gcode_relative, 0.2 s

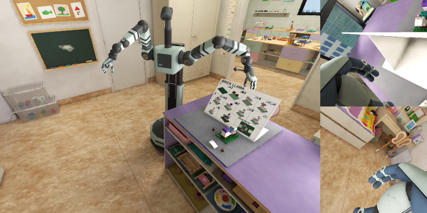R 523 -302 333, 0 0 -100, 50 -87 0, 47, tips 13 9 104, 20 69 105, 5 69 105, -8 34 55. L 152 714 234, 0 0 -100, -73 -68 0, 48, tips 12 -9 104, 20 -69 106, 5 -70 105, -8 -34 55. Base. Camera 1346 641 752, -73 -42 -55, -48 88 -3

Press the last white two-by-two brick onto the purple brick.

T1 G91 G1 X0.0 Y0.0 Z0.0 A0.0 B0.0 C0.0 S47.4
T2 G91 G1 X-5.4 Y-0.9 Z-46.8 A-0.1 B-0.1 C0.8 S49.1
